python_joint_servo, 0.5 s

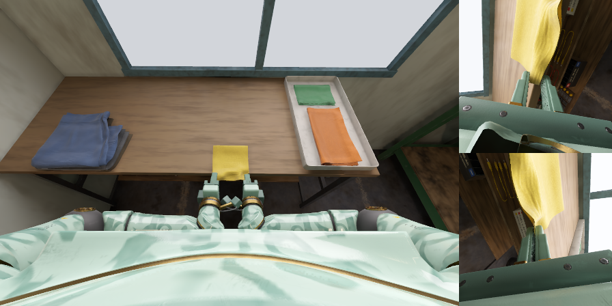R joints 27 23 -95 98 -13 -97 43, 360 -67 789, 88 1 -47, 47 0 88, 3. L joints 26 23 -94 101 -12 -99 41, 354 56 800, 88 -2 -47, -47 0 -88, 21. Torso joints 388. Base. Head 0 60. Camera 116 0 1408, 50 0 -87, 0 -100 0
right.servo_j([0.470, 0.410, -1.658, 1.715, -0.229, -1.693, 0.757])
right.gripper.move(0.003)
left.servo_j([0.456, 0.398, -1.643, 1.755, -0.217, -1.722, 0.721])
left.gripper.move(0.021)
torso.move(0.388)
base.move(0.000, 0.000, 0.000)
head.move(0.001, 1.048)

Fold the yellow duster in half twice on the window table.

right.servo_j([0.470, 0.410, -1.658, 1.714, -0.227, -1.693, 0.756])
right.gripper.move(0.001)
left.servo_j([0.448, 0.399, -1.641, 1.765, -0.219, -1.733, 0.719])
left.gripper.move(0.024)
